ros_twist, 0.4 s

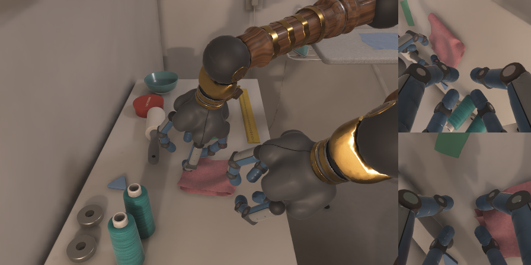R 965 -68 38, 31 -27 -91, -3 96 -29, 53, tips 0 -36 179, 36 0 179, 0 37 179, -37 0 179. L 835 113 93, 48 -46 -74, -77 17 -61, 32, tips 0 26 179, 26 0 179, 0 -26 179, -26 0 179. Camera 888 519 504, 7 -81 -58, -100 -6 -3

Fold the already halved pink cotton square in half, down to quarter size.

right_twist: {linear: {x: -0.001, y: 0.001, z: -0.031}, angular: {x: 0.00, y: 0.00, z: -0.01}}
right_gripper: {position: 0.053}
right_thumb: {thumb_x: 0.000, thumb_y: 0.000, thumb_z: 0.000}
right_index: {index_x: 0.000, index_y: 0.000, index_z: 0.000}
right_middle: {middle_x: 0.000, middle_y: 0.000, middle_z: 0.000}
right_ring: {ring_x: 0.000, ring_y: 0.000, ring_z: 0.000}
left_twist: {linear: {x: 0.000, y: 0.000, z: 0.000}, angular: {x: 0.00, y: 0.00, z: 0.00}}
left_gripper: {position: 0.032}
left_thumb: {thumb_x: 0.000, thumb_y: 0.000, thumb_z: 0.000}
left_index: {index_x: 0.000, index_y: 0.000, index_z: 0.000}
left_middle: {middle_x: 0.000, middle_y: 0.000, middle_z: 0.000}
left_ring: {ring_x: 0.000, ring_y: 0.000, ring_z: 0.000}
